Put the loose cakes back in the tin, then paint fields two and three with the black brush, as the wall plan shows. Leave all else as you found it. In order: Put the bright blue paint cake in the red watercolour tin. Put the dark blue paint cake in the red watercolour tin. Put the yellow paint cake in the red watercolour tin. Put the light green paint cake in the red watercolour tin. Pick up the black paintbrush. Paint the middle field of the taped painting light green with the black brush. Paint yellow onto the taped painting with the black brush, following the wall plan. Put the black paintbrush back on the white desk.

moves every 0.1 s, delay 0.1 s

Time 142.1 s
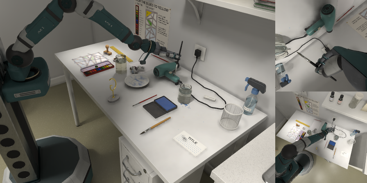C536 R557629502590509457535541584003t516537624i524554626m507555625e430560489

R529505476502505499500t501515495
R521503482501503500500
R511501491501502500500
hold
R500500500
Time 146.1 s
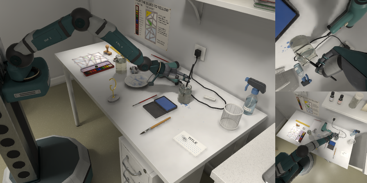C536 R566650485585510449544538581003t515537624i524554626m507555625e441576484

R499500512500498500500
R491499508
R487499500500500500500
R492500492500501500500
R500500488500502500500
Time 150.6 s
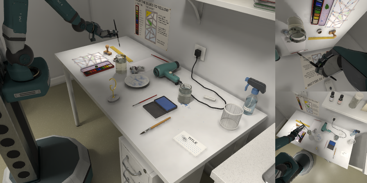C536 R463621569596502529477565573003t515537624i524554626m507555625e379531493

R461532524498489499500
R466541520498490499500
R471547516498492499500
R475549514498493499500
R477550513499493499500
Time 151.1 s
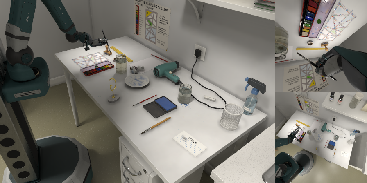C536 R447642579590501544467568566003t515537624i524554626m507555625e387538509

R479549512499494499500
R484540509499495499500
R490528505
R495515502
hold
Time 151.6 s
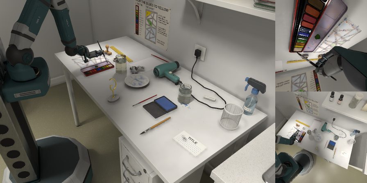C536 R440660583587501550464569563003t515537624i524554626m507555625e394550526

hold
hold
hold
hold
hold
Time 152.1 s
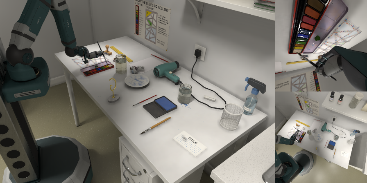C536 R440660583587501550464569563003t515537624i524554626m507555625e394550526

R501505499
R502511499
R501512501
R498509503
R496504504500499500500
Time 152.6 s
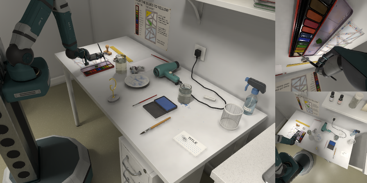C536 R440664583587501550464569563003t515537624i524554626m507555625e396554529

R495501505500498500500
R494500505
R494500505500498500500
R494500506500498500500
R494499506
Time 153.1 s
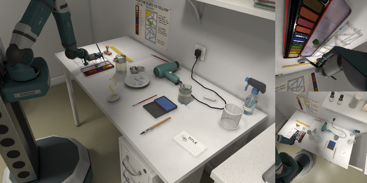C536 R437664586585501552462569561003t515537624i524554626m507555625e395554530

R496495503500499500500
R499492499
R507495492500502500500
R514500487500504500500
R511504491
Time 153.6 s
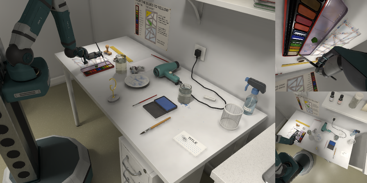C536 R439663584586501551463569562003t515537624i524554626m507555625e395552528

R503506498
R498504503
R496502505500499500500
R495501505500498500500
R494501505
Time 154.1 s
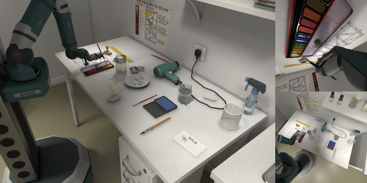C536 R438664585586501551463569562003t515537624i524554626m507555625e396554530

R494500505500498500500
R494499505
R496496503500499500500
R499493500t503515495
R506495492500502500500
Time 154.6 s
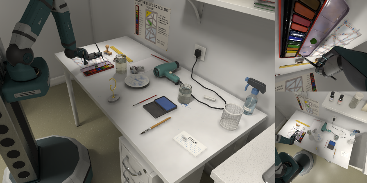C536 R436663587585501553461569561003t515537624i524554626m507555625e394553530

R513500485500504500500
R510505489
R503506498
R498504504
R496502505500499500500
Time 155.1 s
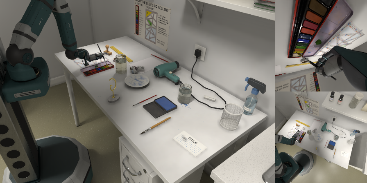C536 R439665584586501550463569562003t515537624i524554626m507555625e396554530

R495500505500499500500
R494499506500498500500
R494499506
R494499506500498500500
R496495504
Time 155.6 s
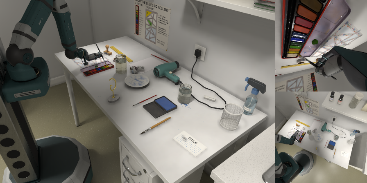C536 R437664587585501553461569561003t515537624i524554626m507556625e395554530

R500492500500500500500
R508495491500503500500
R514500485500504500500
R510505490500503500500
R503506499
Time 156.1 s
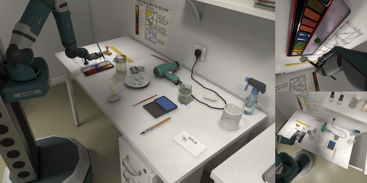C536 R440663583587501550464569562003t515537624i524554626m507555625e396553528

R498504504500499500500
R496502504
R495501505500499500500
R494500506500498500500
R494500506
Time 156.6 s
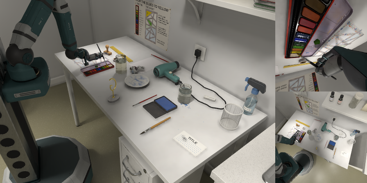C536 R438665586586501552462569562003t515537624i524554626m507556625e395554530

R494499505500498500500
R495495503
R497492501
R499494500
hold
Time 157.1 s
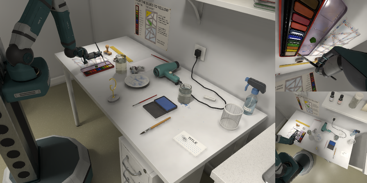C536 R436662587585501553461569561003t515537624i524554626m507555625e394552529

hold
hold
R495495509500498500500
R491492519500496500500
R486495527500495500500
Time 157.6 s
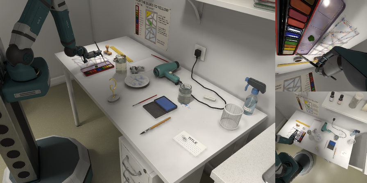C536 R434661591583501556460569560003t515537624i524554626m507555625e392551529

R484499531500494500500
R483500533500494500500
R482499534500494500500
R482500534500494500500
R482501535500494500500
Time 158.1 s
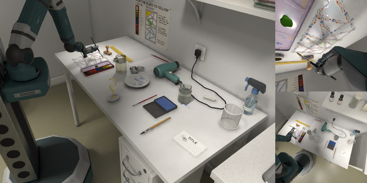C536 R426660608577501564453569555003t515537624i524554626m507555625e387554534

R483501535500494500500
R483500535500495500500
R482500535500495501500
R483501534500495501500
R485503531500496500500
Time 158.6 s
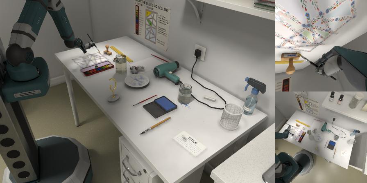C536 R417661626571501571448569551003t515537624i524554626m507555625e383558539

R487505525500496500500
R492503514
hold
hold
R499500500
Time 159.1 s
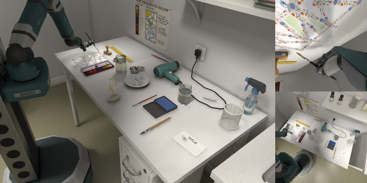C536 R414662633568501573447569549003t515537624i524554626m507555625e381561542

hold
hold
hold
R501504500
R501508501
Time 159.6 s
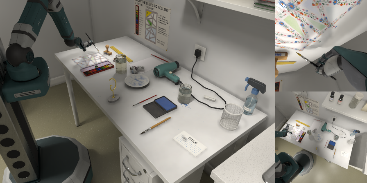C536 R414663633568501573447569549003t515537624i524554626m507555625e382561543

R500510502
R498509502
R496505502500499500500
R495501502
R493499502500499500500
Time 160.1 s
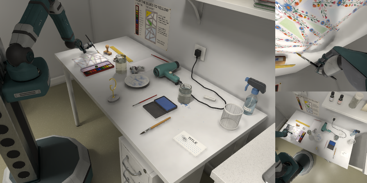C536 R413666634568501574446569549003t515537624i524554626m507555625e381564545

R492499503500498500500
R491500503
R492500502500498500500
R494496500
R499492498500500500500
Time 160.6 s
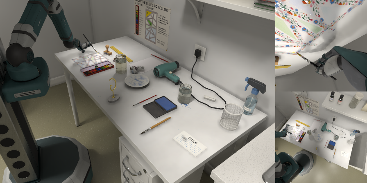C536 R409666636566501575445569547003t515537624i524554626m507555625e380564545

R513494491500503500500
R525500486500505500500
R519505490
R505506498
R498504502
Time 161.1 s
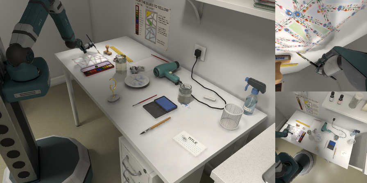C536 R415665632569501572447569549003t515537624i524554626m507555625e382563543

R497502502500499500500
R493501502
R489500503500498500500
R488500503500498500500
R489500503500498500500
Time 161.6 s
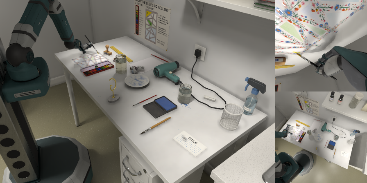C536 R411666633567501574446569548003t515537624i524554626m507555625e381564545

R489500504500498500500
R490500504500498500500
R493496502
R498492499
R509493494500502500500
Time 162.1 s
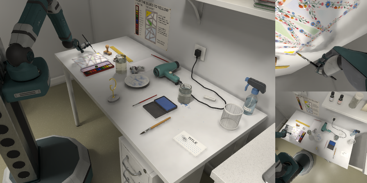C536 R407665634565501576445569547003t515537624i524554626m507555625e379563544

R520497490500504500500
R526501488500505500500
R525502489500505500500
R516501493
R507500496
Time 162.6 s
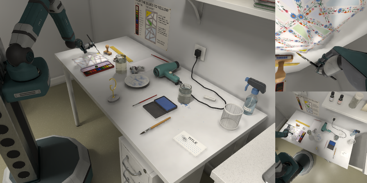C536 R418665630570501571448569550003t515537624i524554626m507555625e383562542

hold
hold
R499503501
R497506502
R496505502
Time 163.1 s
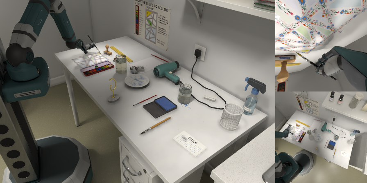C536 R418666630570501571448569550003t515537624i524554626m507555625e384563543

R495501501500499500500
R492499502500498500500
R488499503500498500500
R487500504500498500500
R487500504500498500500
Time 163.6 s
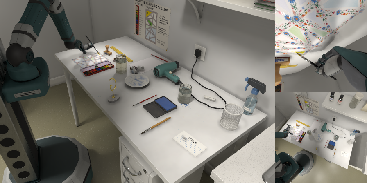C536 R413666631568501573447569549003t515537624i524554626m507555625e382563544

R487500504500497500500
R487500504
R487500505500498500500
R488500505500498500500
R492496502
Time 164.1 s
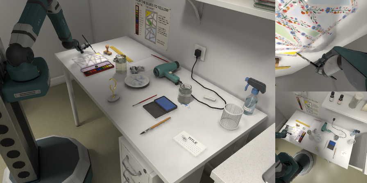C536 R406666633565501576444569546003t515537624i524554626m507555625e379563545

R499493499
R513494494500502500500
R526498489500505500500
R533500487500506500500
R532501487500506500500
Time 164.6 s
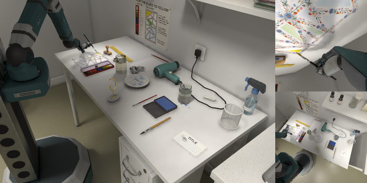C536 R415664630569501572447569549003t515537624i524554626m507555625e382561542

R519503492500504500500
R506506498
R498504501500500500500
R496502501500499500500
R492500501
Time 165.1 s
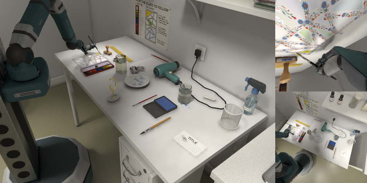C536 R418666628571501571448569551003t515537624i524554626m507555625e384562543

R489500502500498500500
R487500504500498500500
R487500504500497500500
R487500504500497500500
R486500504500497500500
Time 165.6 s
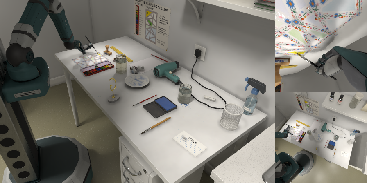C536 R412666630568501573446569548003t515537624i524554626m507555625e381562544

R486500505500497500500
R487499504
R487499504500498500500
R487498503500498500500
R491496502500498500500
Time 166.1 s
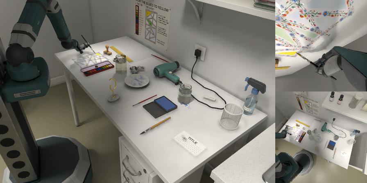C536 R405666632564501576444569546003t515537624i524554626m507555625e378562544

R498493500
R510494495500502500500
R522497491500504500500
R528499489501505500500
R528501489501506500500
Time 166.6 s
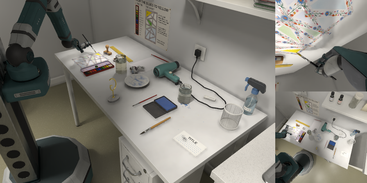C536 R412664629568501574446569549003t515537624i524554626m507555625e381560542

R528502488500506500500
R526502489500505500500
R516504494500503500500
R505506499
R498505501
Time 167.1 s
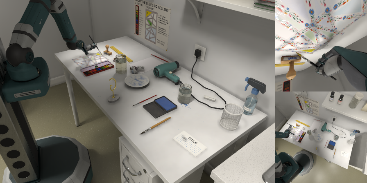C536 R421666626572501569450569552003t515537624i524554626m507555625e385562542

R496502501500499500500
hold
hold
hold
R494500501500499500500
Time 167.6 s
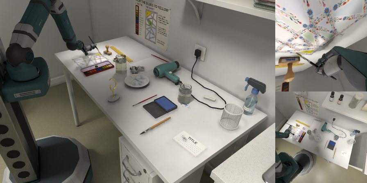C536 R420666626572501569449569552003t515537624i524554626m507555625e385562542

R489499503500498500500
R486499504500497500500
R486500505500497500500
R486500505500497500500
R487500504500497500500
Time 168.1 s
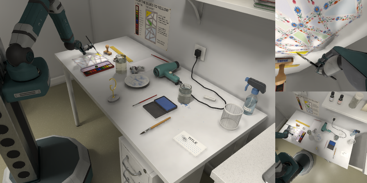C536 R414666628569501573447569549003t515537624i524554626m507555625e382562543

R486500503500497500500
R486500504500497500500
R486500504500497500500
R486500504500497500500
R486500504500497500500
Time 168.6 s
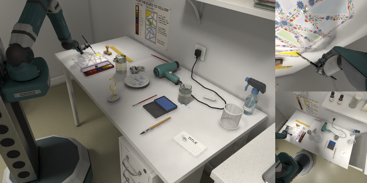C536 R406666630565501576445569547003t515537624i524554626m507555625e379562544

R487499504
R491496502500498501500
R497493500
R511493495500502500500
R525496490500505500500
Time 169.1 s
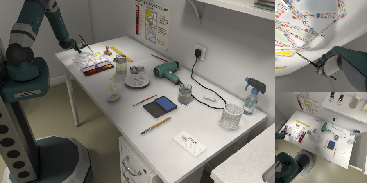C536 R404664630564501577444569546003t515537624i524554626m507555625e378560543

R531498488500506500500
R532500487500506500500
R533501487500507500500
R531503488500506500500
R519506493
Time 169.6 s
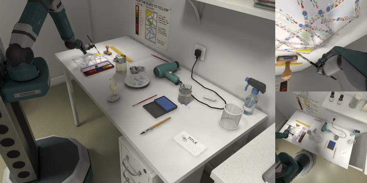C536 R421664624572501569450569552003t515537624i524554626m507555625e385560541

R506507498
R498504501
R496501502
R493500503500499500500
R489500504500498500500
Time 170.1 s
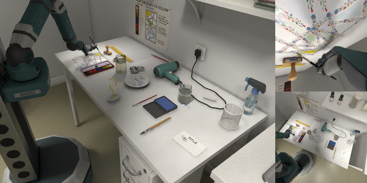C536 R421666624572501569449569552003t515537624i524554626m507555625e385562542

R486500504500497500500
R486500504500497500500
R487500504500497500500
R486500504500497500500
R486500504
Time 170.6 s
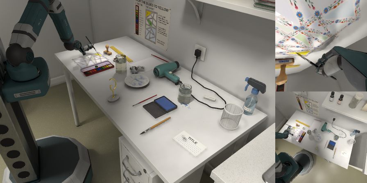C536 R414666626569501572447569549003t515537624i524554626m507555625e383562542

R487500504500497500500
R487500504
R487500504500497500500
R487499504
R486499505500497500500
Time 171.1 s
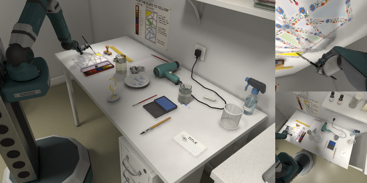C536 R407666629566501575445569547003t515537624i524554626m507555625e379562543

R486499505500497500500
R487500504
R491496502500498500500
R495491500
R498487499
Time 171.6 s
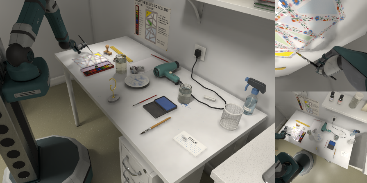C536 R401664630563501578443569545003t515537624i524554626m507555625e377560543

R500486499
R500491499
hold
R500499500
hold
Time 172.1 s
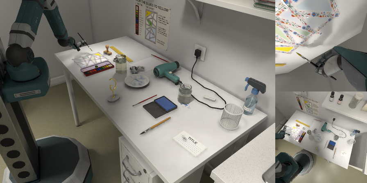C536 R401661630563501578443569545003t515537624i524554626m507555625e376557540

hold
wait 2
R500490499
R500478499
R501464500
R501456501
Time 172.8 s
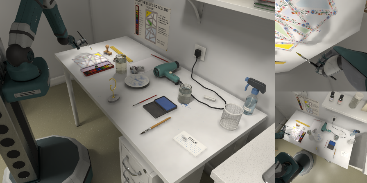C536 R401654630563501578443569545003t515537624i524554626m507555625e375552535

R501453500
R500454499
R500463500
R500474500
R501487500
